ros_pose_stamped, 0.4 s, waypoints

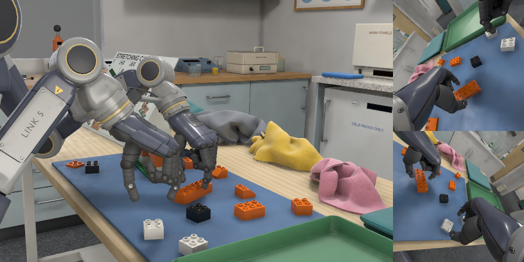R 333 -208 84, 0 0 -100, 93 -36 0, 27, tips 15 18 124, 15 76 125, 6 44 75, -10 40 66, -22 39 60. L 481 -83 46, 0 0 -100, -40 91 0, 26, tips 15 -19 125, 15 -75 126, 6 -43 74, -10 -40 66, -21 -39 60. Base. Camera 44 -829 338, 50 84 -22, 86 -51 2
right_pose: {position: {x: 0.3326, y: -0.2084, z: 0.0839}, orientation: {x: -0.825, y: -0.565, z: 0.000, w: 0.002}}
right_gripper: {position: 0.0272}
right_thumb: {thumb_x: 0.0152, thumb_y: 0.0176, thumb_z: 0.1243}
right_index: {index_x: 0.0153, index_y: 0.0762, index_z: 0.1251}
right_middle: {middle_x: 0.0062, middle_y: 0.0435, middle_z: 0.0746}
right_ring: {ring_x: -0.0099, ring_y: 0.0402, ring_z: 0.0664}
right_little: {little_x: -0.0217, little_y: 0.0391, little_z: 0.0600}
left_pose: {position: {x: 0.4808, y: -0.0835, z: 0.0462}, orientation: {x: -0.206, y: 0.979, z: -0.002, w: 0.000}}
left_gripper: {position: 0.0256}
left_thumb: {thumb_x: 0.0147, thumb_y: -0.0185, thumb_z: 0.1245}
left_index: {index_x: 0.0151, index_y: -0.0751, index_z: 0.1258}
left_middle: {middle_x: 0.0064, middle_y: -0.0432, middle_z: 0.0744}
left_ring: {ring_x: -0.0097, ring_y: -0.0400, ring_z: 0.0658}
left_little: {little_x: -0.0214, little_y: -0.0389, little_z: 0.0598}
base: {forward: 0.0000, left: 0.0000, turn_left: 0.000}

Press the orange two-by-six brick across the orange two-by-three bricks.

right_pose: {position: {x: 0.3326, y: -0.2085, z: 0.0839}, orientation: {x: -0.825, y: -0.565, z: 0.000, w: 0.002}}
right_gripper: {position: 0.0276}
right_thumb: {thumb_x: 0.0148, thumb_y: 0.0168, thumb_z: 0.1243}
right_index: {index_x: 0.0153, index_y: 0.0763, index_z: 0.1251}
right_middle: {middle_x: 0.0061, middle_y: 0.0435, middle_z: 0.0750}
right_ring: {ring_x: -0.0106, ring_y: 0.0403, ring_z: 0.0659}
right_little: {little_x: -0.0214, little_y: 0.0384, little_z: 0.0600}
left_pose: {position: {x: 0.4812, y: -0.0812, z: 0.0264}, orientation: {x: -0.206, y: 0.978, z: -0.002, w: 0.000}}
left_gripper: {position: 0.0254}
left_thumb: {thumb_x: 0.0148, thumb_y: -0.0183, thumb_z: 0.1245}
left_index: {index_x: 0.0147, index_y: -0.0743, index_z: 0.1257}
left_middle: {middle_x: 0.0064, middle_y: -0.0432, middle_z: 0.0745}
left_little: {little_x: -0.0213, little_y: -0.0389, little_z: 0.0599}
base: {forward: -0.0002, left: 0.0001, turn_left: 0.000}
